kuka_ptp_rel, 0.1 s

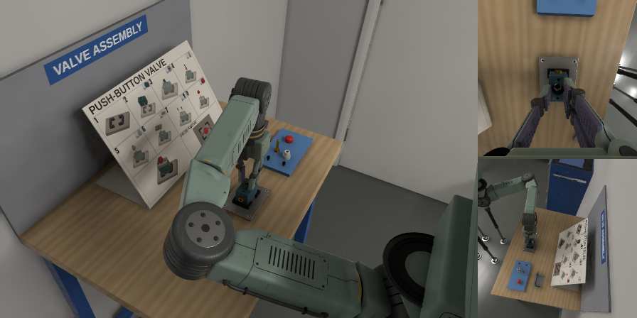R joints -27 107 80 107 70 94 7, 628 -223 941, 0 0 -100, -100 -1 0, 21. Torso joints 617. Base. Camera 340 411 1628, 33 -67 -67, -88 -47 3

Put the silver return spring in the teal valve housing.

PTP_REL {A1 2.86, A2 1.08, A3 0.71, A4 -2.40, A5 -0.73, A6 -0.09, A7 -4.19}
